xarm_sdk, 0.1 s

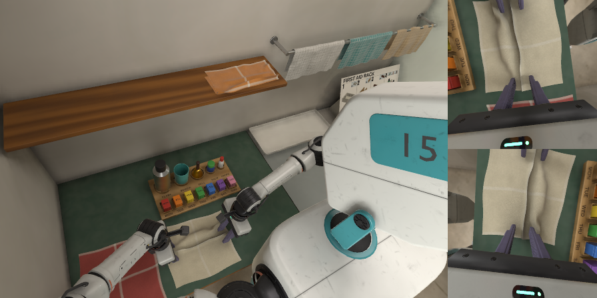R 319 73 776, 2 21 -98, 100 -9 0, 38. L 337 270 777, -2 -21 -98, -100 9 1, 38. Base. Camera 39 354 1792, 50 -37 -79, -47 -88 12
right.set_servo_cartesian([319.2, 72.6, 775.5, -180.0, -12.1, 85.0])
right.set_gripper_position(251)
left.set_servo_cartesian([336.8, 270.2, 777.3, 179.7, -12.2, -95.1])
left.set_gripper_position(251)
base.move(0.0, 0.0, 0.0)

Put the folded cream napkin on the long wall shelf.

right.set_servo_cartesian([319.2, 72.5, 772.5, -180.0, -12.1, 85.0])
left.set_servo_cartesian([336.8, 270.2, 773.3, 179.7, -12.2, -95.1])
